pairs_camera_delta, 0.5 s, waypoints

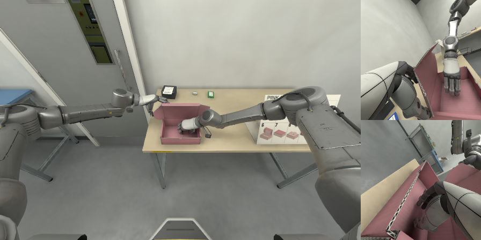R 35 80 791, -6 41 91, -100 -8 -3, 31, tips 15 27 134, 25 74 135, 6 73 135, -11 74 131. L -114 -53 726, 46 58 67, -77 63 -2, 75, tips 11 -4 134, 24 -95 135, 7 -96 135, -12 -96 131. Base. Head 0 45. Camera 637, 0 -71 -71

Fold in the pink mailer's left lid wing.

R: position x=+1 y=+5 z=+5 rotation rx=-0.1 ry=+0.1 rz=+0.0 grip=+5 thumb thumb_x=-1 thumb_y=-3 thumb_z=+1 index index_x=+0 index_y=+4 index_z=+1 middle middle_x=+0 middle_y=+0 middle_z=+0 | L: position x=+14 y=-2 z=-3 rotation rx=-15.8 ry=-3.3 rz=-16.5 grip=-37 thumb thumb_x=+2 thumb_y=-27 thumb_z=-2 index index_x=+0 index_y=+16 index_z=+0 middle middle_x=+0 middle_y=+8 middle_z=-1 ring ring_x=+0 ring_y=+7 ring_z=+0 | base forward=+0 left=+0 turn_left=+0.0
